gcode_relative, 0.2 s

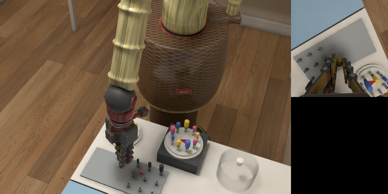R 498 -222 65, 1 -1 -100, -77 -64 0, 14. Camera 1174 -181 1058, -69 3 -73, 3 100 1

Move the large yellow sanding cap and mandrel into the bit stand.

G91 G1 X5.9 Y33.8 Z19.7 A0.0 B0.0 C0.0 S0.0
